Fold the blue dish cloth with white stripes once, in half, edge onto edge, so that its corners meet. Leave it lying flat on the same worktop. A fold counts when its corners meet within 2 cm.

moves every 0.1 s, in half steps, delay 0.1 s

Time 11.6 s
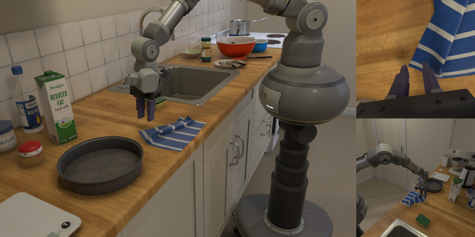C525 R466608476495600500588505453030e530503513

R481532494
R489520496500496500500
hold
hold
hold
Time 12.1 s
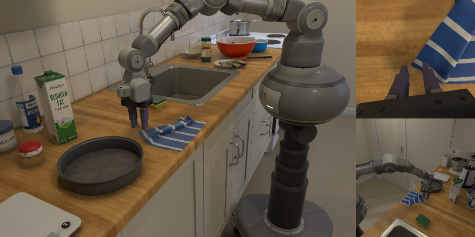C525 R462614474501600500593499464030e526515512

hold
R500504500
R500508500
R500512500
R499514502
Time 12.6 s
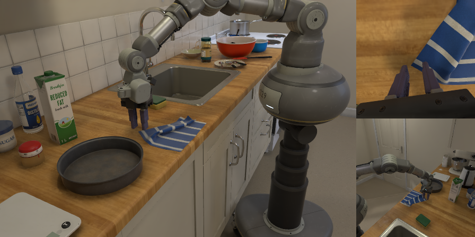C525 R462615474500600500593500464030e526515511

R499514502
R500514500
R500514500
R500514500
R500514500
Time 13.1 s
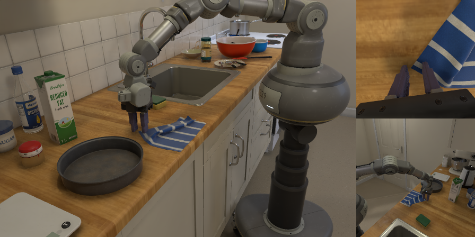C525 R461618474500600500593500464030e525518511

R498514499
R500500500
hold
hold
hold
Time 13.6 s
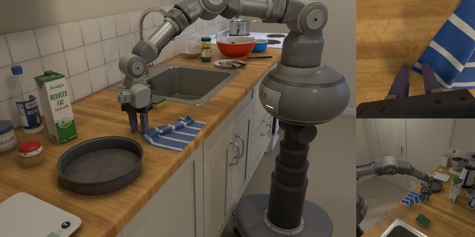C525 R461619474500600500593500464030e525519511

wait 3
R501502498
R505504497500500500491
R508504496
R512504496500500500481
R515504494
R516504495500500500471
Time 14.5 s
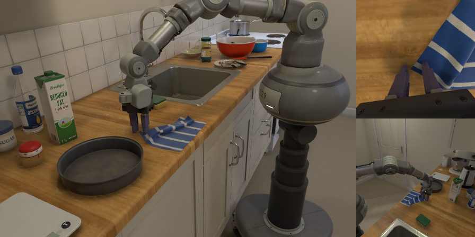C525 R462619474500600500593500464026e525518511

R512504496
R509504497
R509504499
hold
hold
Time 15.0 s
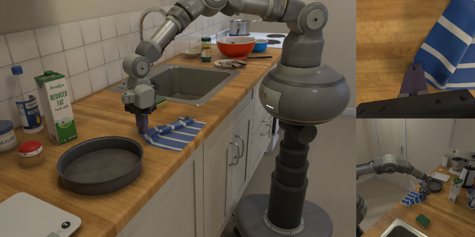C525 R464619473500600500593500464002e526516511

hold
R503490497
R506476496502502501500
R511454491502508507500
R521436486506518513500
R537428476510532520500
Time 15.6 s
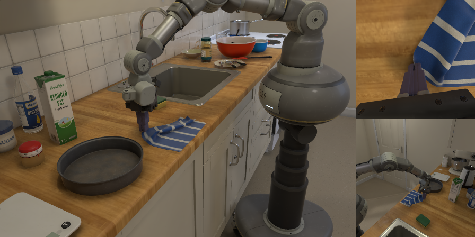C525 R465615472498600501592502462002e527513510

R555430468513542525500
R571442456515548530500
R580456448515550532500
R581476440517550533500
R579494433517552533500
